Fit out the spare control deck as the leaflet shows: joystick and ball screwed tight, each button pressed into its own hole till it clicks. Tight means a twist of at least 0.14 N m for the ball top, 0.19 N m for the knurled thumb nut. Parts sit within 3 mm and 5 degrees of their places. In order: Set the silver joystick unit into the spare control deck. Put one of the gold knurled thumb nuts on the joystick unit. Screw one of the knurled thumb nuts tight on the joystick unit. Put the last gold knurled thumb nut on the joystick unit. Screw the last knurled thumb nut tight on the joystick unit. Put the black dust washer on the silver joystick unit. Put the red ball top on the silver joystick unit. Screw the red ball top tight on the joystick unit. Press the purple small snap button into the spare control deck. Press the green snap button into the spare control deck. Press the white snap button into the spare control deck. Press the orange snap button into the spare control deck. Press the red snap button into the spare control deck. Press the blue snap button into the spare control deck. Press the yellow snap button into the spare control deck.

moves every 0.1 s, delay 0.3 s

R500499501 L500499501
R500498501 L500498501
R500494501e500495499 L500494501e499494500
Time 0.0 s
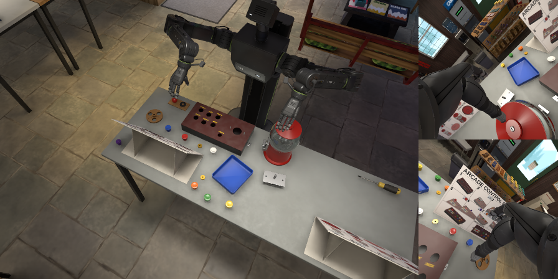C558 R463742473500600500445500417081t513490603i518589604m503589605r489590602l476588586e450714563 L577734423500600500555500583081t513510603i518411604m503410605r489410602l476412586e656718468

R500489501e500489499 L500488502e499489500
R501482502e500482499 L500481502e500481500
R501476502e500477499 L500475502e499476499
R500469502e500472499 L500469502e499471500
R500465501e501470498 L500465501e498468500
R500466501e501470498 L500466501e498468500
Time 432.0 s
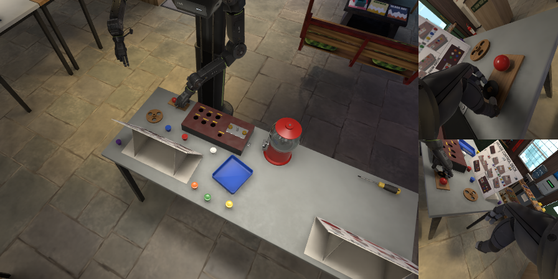C558 R373771559500600500521500402050t513508604i520571606m505571605r492534556l482533550e372711653 L455822516500600500585500553022t514486591i514438592m505463562r491466556l482467550e535750563

Lr500499499
Li500501500
hold
Lt501500500
hold
L501498500
L501496500
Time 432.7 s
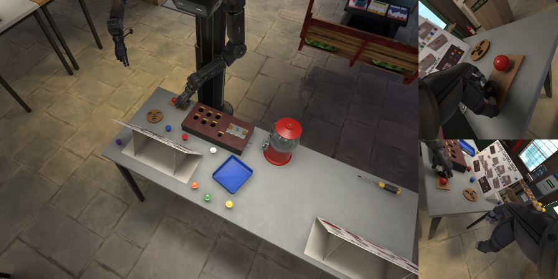C558 R373771559500600500521500402050t513508604i520571606m505571605r492534556l482533550e372711653 L455822516500600500585500553022t513485590i514438591m505463560r491466553l482467548e535750563

L501493500
L501490500t499499500i500502500
L501488500
L501487500
L501486500t500499500
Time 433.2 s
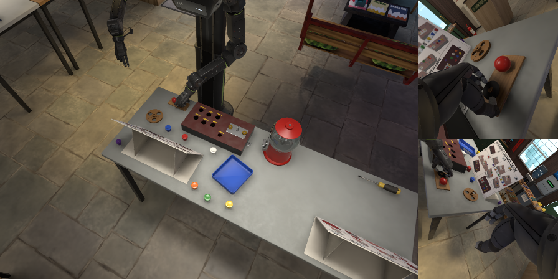C558 R373771559500600500521500402050t513508604i520571606m505571605r492534556l482533550e372711653 L455820516500600500585500553022t514485590i514439591m505463560r491466553l482467548e535750563

L501483500
L502480499
L504476498
L508471495
L513467492
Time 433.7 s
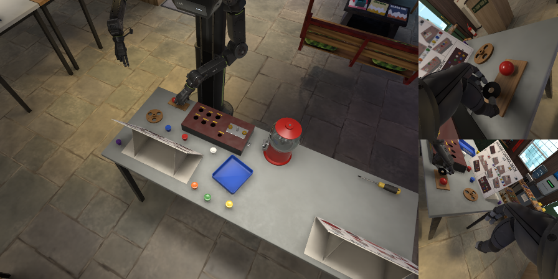C558 R373771559500600500521500402050t513508604i520571606m505571605r492534556l482533550e372711653 L455815516500600500585500553021t513485591i514439592m505463560r491466553l482467548e537750563

L522467485
L532470478
L544477470t500499500i500502500
L553484465t500499500
L558489460t501495500i501504500m500500502r500500502l500500502
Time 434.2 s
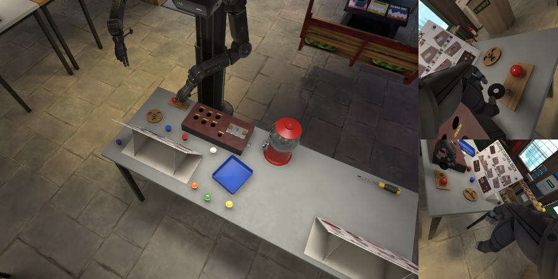C558 R373771559500600500521500402050t513508604i520571606m505571605r492534556l482533550e372711653 L459804513500600500585500553020t514484591i514440591m505463560r491466553l482467548e542749562

L560491458t501495500i501505500
L561492457t501495500i501505500
L561492457i500505500
L561492456t500497500i500505500
L561492456i500505500
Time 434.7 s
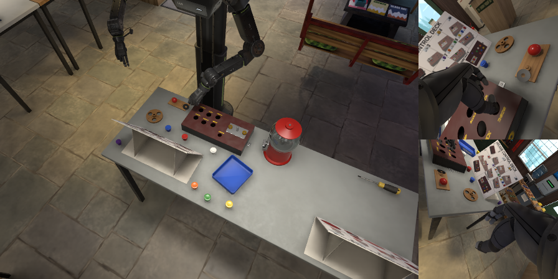C558 R373771559500600500521500402050t513508604i520571606m505571605r492534556l482533550e372711653 L479798499500600500585500553013t514480591i515445591m505463562r492466555l482467550e558741553

L561492456500499500500t500497500i501505500
L560492456t500496500i501505500e522469480
L561492456t500496500i501505500
L561492457t500496500i500505500
L558493460t500496500
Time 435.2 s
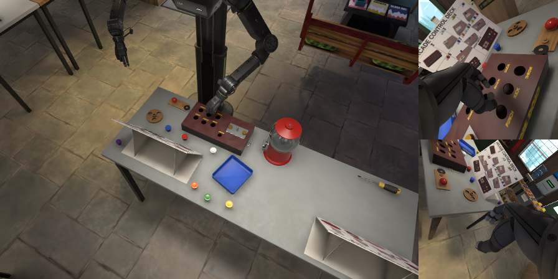C558 R373771559500600500521500402050t513508604i520571606m505571605r492534556l482533550e372711653 L503796483500600500585500553005t515475591i515452592m505463562r492466555l482467550e572728543

L552495463t500496500
L545498469t500495500
L539501473t500495500
L531505479t500495499
L524507484t500499499i500502499
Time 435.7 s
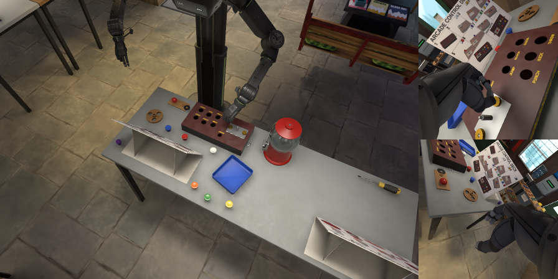C558 R373771559500600500521500402050t513508604i520571606m505571605r492534556l482533550e372711653 L525794467500600500585500553000t515469591i516457592m505463562r492466555l482467550e577719537

L517509490t500499498m500500499r500500499l500500499
L511509494m500500498
Lr500500498l500500498
L503504499
hold
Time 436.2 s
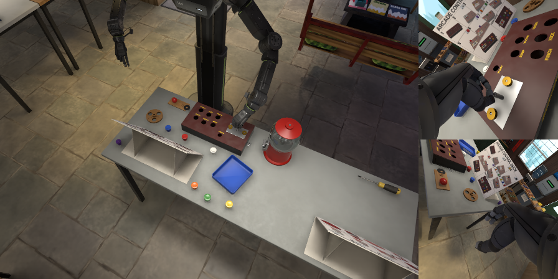C558 R373771559500600500521500402050t513508604i520571606m505571605r492534556l482533550e372711653 L535796460499600500585500553000t514467591i516457592m505463562r492466555l482467550e574721535

hold
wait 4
L499499502
hold
hold
hold
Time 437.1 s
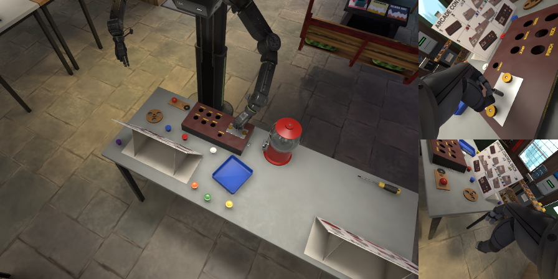C558 R373771559500600500521500402050t513508604i520571606m505571605r492534556l482533550e372711653 L536798459500600500585500553000t514467590i516458592m506463560r492466553l482467548e573722534

hold
L500493501t501500500i500500499
L499486501t500504500i499495500m500500501r500500501l500500501
L495478505500501500500t500508500i499489500r500500502
L488475511t500501500i499496500m500500502
L475479521500502500500t500504500i499494500l501500501
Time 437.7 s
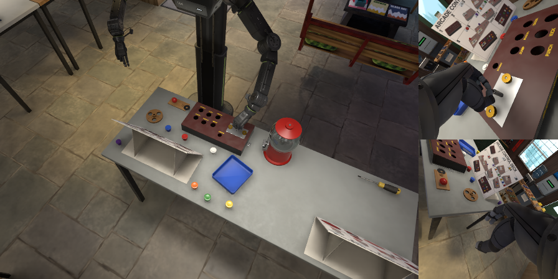C558 R373771559500600500521500402050t513508604i520571606m505571605r492534556l482533550e372711653 L536797459500600500585500553000t514467590i516457592m506463560r492466553l482467548e573722534

L463486529500503500500
L453494537500503500500t500509501i499491500
L446501541500504501500t500502500i500498500
L443506543500504501500t499506500i499494500
L441509543500504501500t500502500i500498500
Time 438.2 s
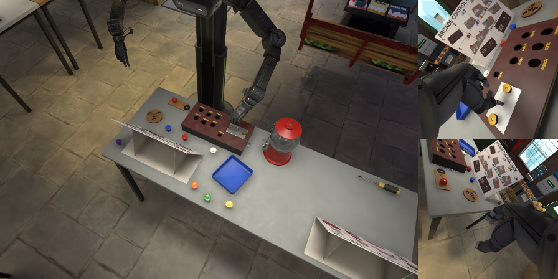C558 R374771559500600500521500402050t513508604i520571606m505571605r492534556l482533550e372711653 L530790464500600500585500552005t514473590i515448592m506463562r492466555l482467550e578717536

L441510544500504501500t499508500i499492500
L441510543500504501500t500502500i500498500
L442511544t499507500i499494500
L443511544500503501500t500502500i500498500
L443511545500504500500t499507500i499493500
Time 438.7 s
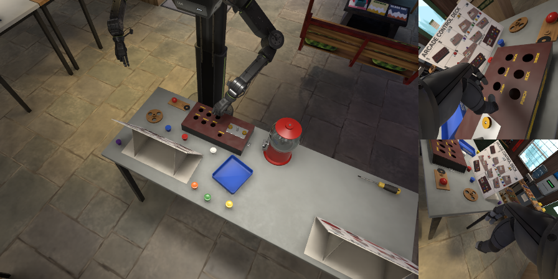C558 R373771559500600500521500402050t513508604i520571606m505571605r492534556l482533550e372711653 L509792479500600500588500548016t514481591i514440592m506463562r492466555l482467550e576721539

L442510546500504500500t499506500
L441510545500504500500
L441511543500504501500
L445515539
L452519534500503501500
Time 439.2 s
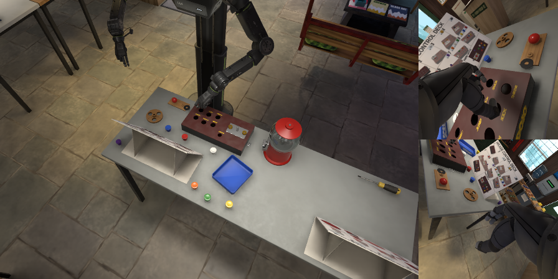C558 R373771559500600500521500402050t513508604i520571606m505571605r492534556l482533550e372711653 L486797496500600500590500544028t513489591i513432592m506463562r492466555l482467550e566733545

L463524527500503500500
L475526520
L486524513
L494520507
L498513503499501501500
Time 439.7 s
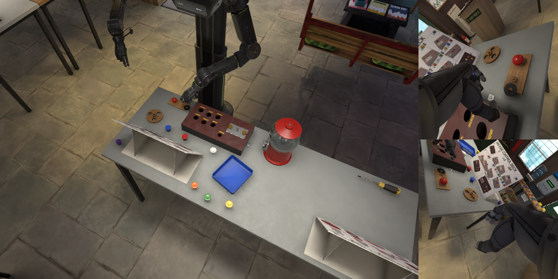C558 R373771559500600500521500402050t513508604i520571606m505571605r492534556l482533550e372711653 L466803510500600500592500540031t512491591i513431592m506463562r492466555l482467550e552744552

L499508501
hold
L501501500500500500500
L501500500
hold
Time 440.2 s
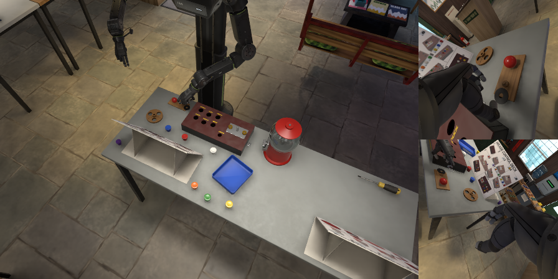C558 R373771559500600500521500402050t513508604i520571606m505571605r492534556l482533550e372711653 L462810513500600500592500538031t512491591i513431592m506463562r492466555l482467550e547746553

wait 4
L502500500
hold
hold
hold
L501504500
L501510499
